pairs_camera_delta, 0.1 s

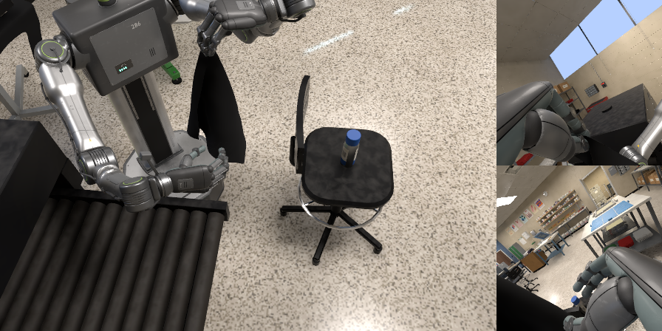R -106 -39 1132, 32 -57 76, 95 22 -23, 40, tips 18 27 148, 25 84 149, 5 84 149, -15 85 145, -33 87 130. L -107 -306 989, -61 56 56, 74 15 65, 0, tips 16 -47 149, 25 -60 149, 5 -58 150, -15 -57 145, -33 -60 130. Camera 2145, -7 -57 -82

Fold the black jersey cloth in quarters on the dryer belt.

R: position x=-9 y=+12 z=+34 rotation rx=+0.9 ry=-0.7 rz=-2.0 thumb thumb_x=+0 thumb_y=+1 thumb_z=+0 index index_x=+0 index_y=+0 index_z=+0 ring ring_x=+0 ring_y=+0 ring_z=+0 little little_x=+0 little_y=+0 little_z=+0 | L: position x=+11 y=-8 z=+0 rotation rx=-0.4 ry=-0.3 rz=-0.9 thumb thumb_x=+4 thumb_y=-19 thumb_z=-7 index index_x=+0 index_y=+8 index_z=-4 middle middle_x=+0 middle_y=+6 middle_z=-3 ring ring_x=+0 ring_y=+0 ring_z=+0 little little_x=+1 little_y=-1 little_z=+0
